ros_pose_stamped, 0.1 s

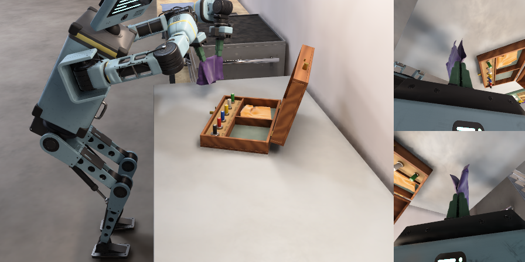R 525 2 184, 33 7 -94, -63 76 -17, 2. L 599 64 184, -12 -31 -94, 63 -76 17, 2. Base. Camera 520 -1849 794, -2 88 -47, 100 0 -4
right_pose: {position: {x: 0.5252, y: 0.0025, z: 0.1839}, orientation: {x: -0.349, y: 0.922, z: -0.027, w: 0.168}}
right_gripper: {position: 0.0022}
left_pose: {position: {x: 0.5992, y: 0.0640, z: 0.1842}, orientation: {x: 0.931, y: 0.324, z: -0.109, w: 0.131}}
left_gripper: {position: 0.0025}
base: {forward: 0.0000, left: 0.0000, turn_left: 0.000}

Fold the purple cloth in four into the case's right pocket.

right_pose: {position: {x: 0.5377, y: -0.0054, z: 0.1897}, orientation: {x: -0.397, y: 0.900, z: -0.043, w: 0.177}}
right_gripper: {position: 0.0000}
left_pose: {position: {x: 0.6053, y: 0.0648, z: 0.1900}, orientation: {x: 0.910, y: 0.370, z: -0.093, w: 0.160}}
left_gripper: {position: 0.0002}
base: {forward: 0.0000, left: -0.0001, turn_left: 0.000}
